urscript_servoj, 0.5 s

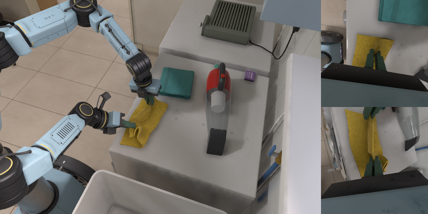R joints 88 -19 -112 75 -140 50 23, 453 267 56, 59 47 -65, 75 -2 66, 3. L joints 101 64 -116 97 84 -68 -55, 477 407 49, 16 7 -99, 99 0 16, 7. Torso joints 271. Camera 724 -198 858, -19 58 -79, 94 33 1
servoj([1.5328, -0.3238, -1.9514, 1.3086, -2.4433, 0.8784, 0.3976]) # right
rq_move(248) # right
servoj([1.7650, 1.1110, -2.0315, 1.6884, 1.4718, -1.1851, -0.9660]) # left
rq_move(240) # left
set_torso([0.271])

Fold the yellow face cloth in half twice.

servoj([1.5549, -0.3244, -1.8902, 1.1154, -2.2647, 0.8076, 0.2424]) # right
rq_move(255) # right
servoj([1.7843, 0.9459, -2.0071, 1.4440, 1.5910, -1.2241, -1.0751]) # left
rq_move(239) # left
